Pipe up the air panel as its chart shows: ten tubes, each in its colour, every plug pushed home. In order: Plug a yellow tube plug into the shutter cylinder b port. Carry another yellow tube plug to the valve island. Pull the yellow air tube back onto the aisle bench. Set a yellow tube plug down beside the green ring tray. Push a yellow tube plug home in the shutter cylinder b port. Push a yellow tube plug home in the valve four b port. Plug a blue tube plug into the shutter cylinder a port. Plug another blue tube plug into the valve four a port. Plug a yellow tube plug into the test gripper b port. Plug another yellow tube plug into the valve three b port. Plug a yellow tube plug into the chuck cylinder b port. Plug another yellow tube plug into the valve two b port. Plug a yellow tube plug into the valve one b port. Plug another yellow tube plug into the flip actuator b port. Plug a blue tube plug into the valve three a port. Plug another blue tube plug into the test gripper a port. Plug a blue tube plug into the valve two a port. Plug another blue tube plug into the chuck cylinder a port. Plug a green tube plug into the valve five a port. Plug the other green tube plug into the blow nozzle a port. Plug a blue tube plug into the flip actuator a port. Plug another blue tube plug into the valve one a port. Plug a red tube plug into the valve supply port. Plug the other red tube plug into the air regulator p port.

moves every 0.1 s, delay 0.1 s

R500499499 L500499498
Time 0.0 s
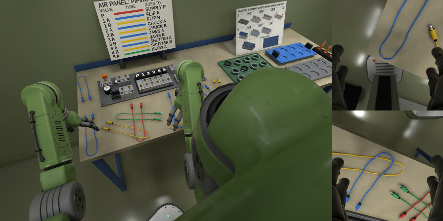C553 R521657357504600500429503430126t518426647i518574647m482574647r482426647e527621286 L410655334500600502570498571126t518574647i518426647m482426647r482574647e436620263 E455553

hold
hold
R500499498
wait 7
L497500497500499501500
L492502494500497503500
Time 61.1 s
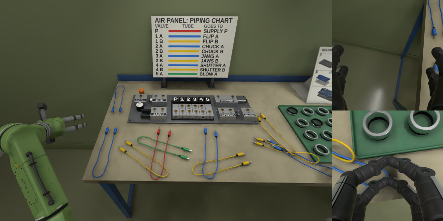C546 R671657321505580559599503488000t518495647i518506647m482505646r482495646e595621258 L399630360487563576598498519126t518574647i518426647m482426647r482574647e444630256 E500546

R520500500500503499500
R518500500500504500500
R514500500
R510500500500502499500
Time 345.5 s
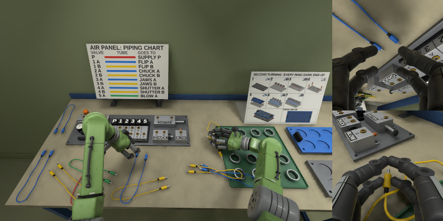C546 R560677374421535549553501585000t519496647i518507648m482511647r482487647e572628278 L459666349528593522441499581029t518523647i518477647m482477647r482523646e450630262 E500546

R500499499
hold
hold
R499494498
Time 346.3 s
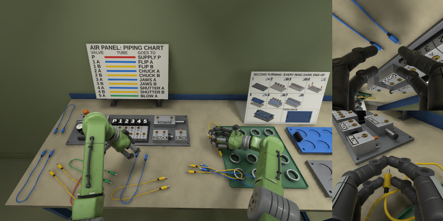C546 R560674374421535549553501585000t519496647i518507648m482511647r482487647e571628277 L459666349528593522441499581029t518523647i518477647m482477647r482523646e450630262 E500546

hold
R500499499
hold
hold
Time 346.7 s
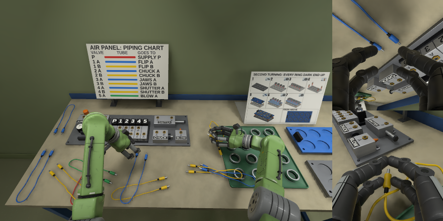C546 R560672374420535549553501585000t519496647i518507648m482511647r482487647e571627277 L459666349528593522441499581029t518523647i518477647m482477647r482523646e450630262 E500546

hold
hold
hold
hold
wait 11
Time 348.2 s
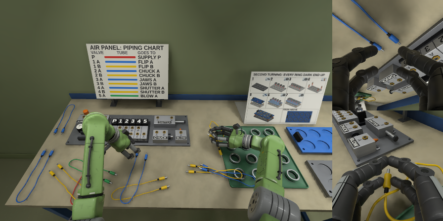C546 R560672374420535549553501585000t519496647i518507648m482511647r482487647e571627277 L459666349528593522441499581029t518523647i518477647m482477647r482523646e450630262 E500546

hold
hold
hold
hold
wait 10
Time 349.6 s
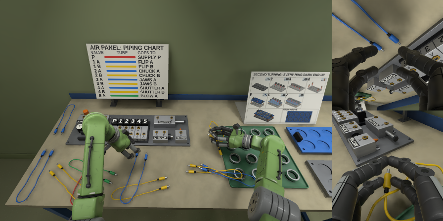C546 R560672374420535549553501585000t519496647i518507648m482511647r482487647e571627277 L459666349528593522441499581029t518523647i518477647m482477647r482523646e450630262 E500546

hold
hold
hold
hold
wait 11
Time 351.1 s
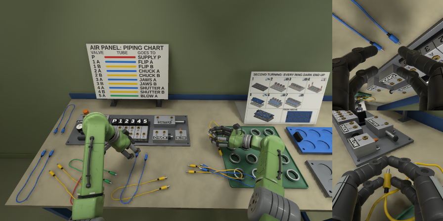C546 R560672374420535549553501585000t519496647i518507648m482511647r482487647e571627277 L459666349528593522441499581029t518523647i518477647m482477647r482523646e450630262 E500546

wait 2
R498494499501500501500
R497489499503500503500
R496484498505499504500
R496480497506499504500
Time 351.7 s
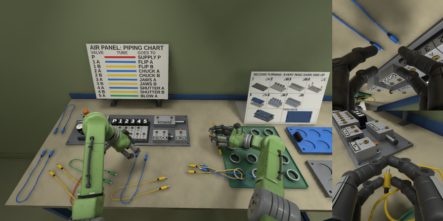C546 R559669374420532550553500585000t519496647i518507648m482511647r482487647e571627276 L459666349528593522441499581029t518523647i518477647m482477647r482523646e450630261 E500546

R495477497507498504500
R494477497508498504500
R493477497509498504500
R492477497508498503500
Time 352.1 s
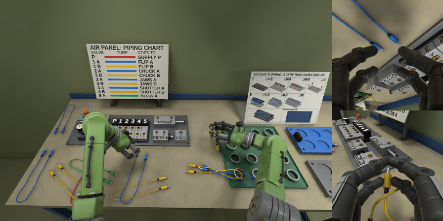C546 R557660373417522551551494586000t519496647i518507648m482511647r482487647e570627275 L459666349528593522441499581029t518523647i518477647m482477647r482523646e450630262 E500546

R492477497508498502500
R491478496508498501500
R490478495509498500500
R490479495509498500500e495497494 Le500501501
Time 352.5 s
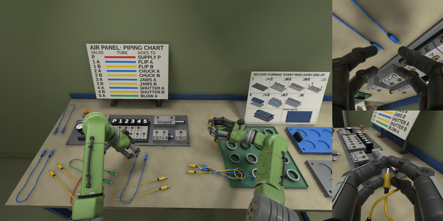C546 R554651372415515551549485586000t519496647i518507648m482511647r482487647e568627272 L459666349528593522441499581029t518523647i518477647m482477647r482523646e450630262 E500546

R489479495509499500500
R489479495509499500500
R488480494510498499500
R487480494510498498500
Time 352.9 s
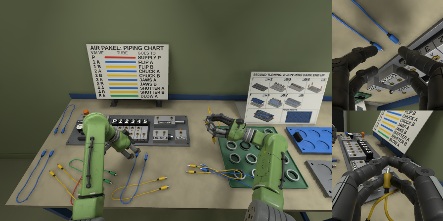C546 R549641370414508551547472584000t519496647i518507648m482511647r482487647e565627268 L459667349528593522441499581029t518523647i518477647m482477647r482523646e450631262 E500546

R486480494510498497500
R486480494510499497500
R486481493511499497500
R485482492511499497500
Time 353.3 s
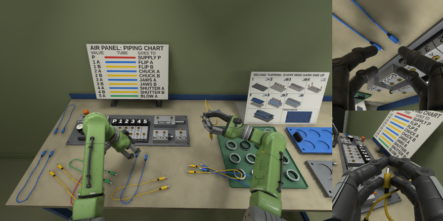C546 R544634368414505551545460580000t519496647i518507648m482511647r482487647e563627265 L459667349528593522441499581029t518523647i518477647m482477647r482523646e450631262 E500546

R485483493510499496500
R487485494509499496500
R490488495507499496500
R493491495506499497500
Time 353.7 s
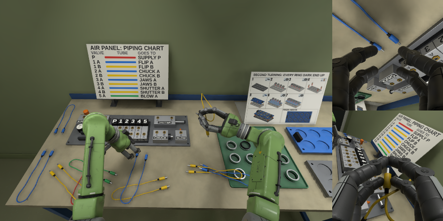C546 R538628366414504550541446574000t519496647i518507648m482511647r482487647e560628262 L459667349528593522441499581029t518523647i518477647m482477647r482523646e450631262 E500546

R496494497
hold
hold
hold
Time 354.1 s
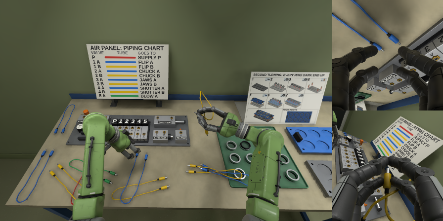C546 R536626365413503550539443572000t519496647i518507648m482511647r482487647e559628261 L459667349528593522441499581029t518523647i518477647m482477647r482523646e450631262 E500546

hold
hold
hold
hold
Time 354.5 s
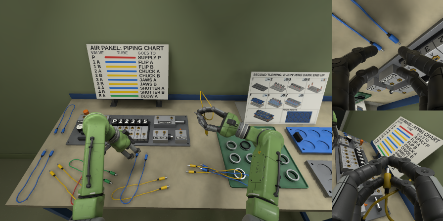C546 R536626365413503550539443572000t519496647i518507648m482511647r482487647e559628261 L459667349528593522441499581029t518523647i518477647m482477647r482523646e450631262 E500546

hold
hold
hold
hold
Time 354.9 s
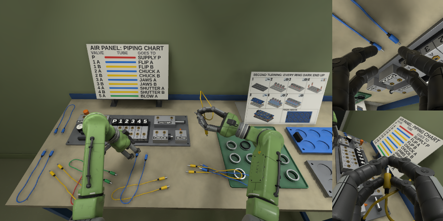C546 R536626365413503550539443572000t519496647i518507648m482511647r482487647e559628261 L459667349528593522441499581029t518523647i518477647m482477647r482523646e450631262 E500546

hold
hold
hold
hold
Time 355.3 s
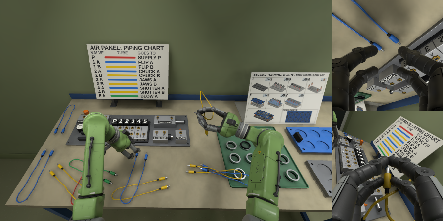C546 R536626365413503550539443572000t519496647i518507648m482511647r482487647e559628261 L459667349528593522441499581029t518523647i518477647m482477647r482523646e450631262 E500546

hold
hold
hold
hold
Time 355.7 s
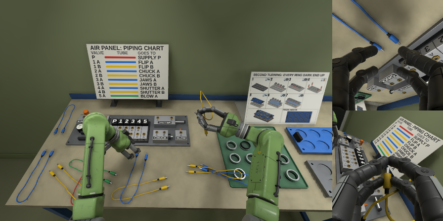C546 R536626365413503550539443572000t519496647i518507648m482511647r482487647e559628261 L459667349528593522441499581029t518523647i518477647m482477647r482523646e450631262 E500546

hold
hold
hold
hold
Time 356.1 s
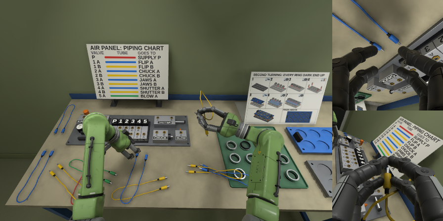C546 R536626365413503550539443572000t519496647i518507648m482511647r482487647e559628261 L459667349528593522441499581029t518523647i518477647m482477647r482523646e450631262 E500546

R499499499
R495497498501500499500
R491494498503500498500
R485491497505500497500
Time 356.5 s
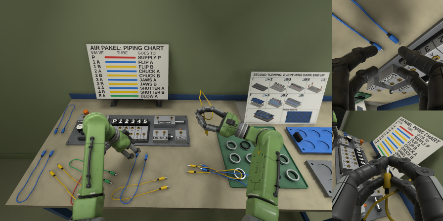C546 R535625365413504550539442572000t519496647i518507648m482511647r482487647e559628260 L459667349528593522441499581029t518523647i518477647m482477647r482523646e450631262 E500546

R481490497506500496500
R479489496506499496500
R479488496506499495500
R479488496506500495500
